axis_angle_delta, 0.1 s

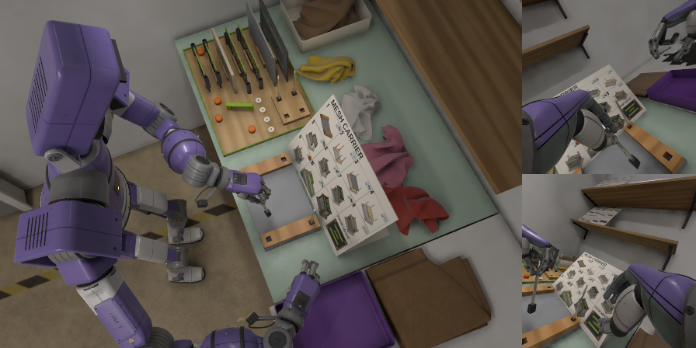R 517 -261 236, 14 53 -84, 60 63 50, 34, tips 15 23 124, 24 71 125, 6 71 125, -10 40 66. L 417 -35 192, 29 -16 -94, -95 4 -30, 0, tips 16 -40 125, 23 -54 125, 7 -56 126, -10 -40 63. Base. Camera 454 -413 1414, -2 35 -94, 100 -8 -5

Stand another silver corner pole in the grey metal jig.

right position: 0.0 0.0 0.0; gripper: 3.4; thumb: 0.0 -0.1 0.0; index: 0.0 0.0 0.0; middle: 0.0 0.0 0.0; ring: 0.0 0.0 0.0
left position: -1.1 -4.8 -0.3; rotation: -0.45 -0.87 -0.21 2.3; gripper: 0.0; thumb: -0.2 -0.3 -0.1; middle: 0.0 0.3 -0.1; ring: 0.0 0.0 -0.1
base: 0.0 0.0 0.0
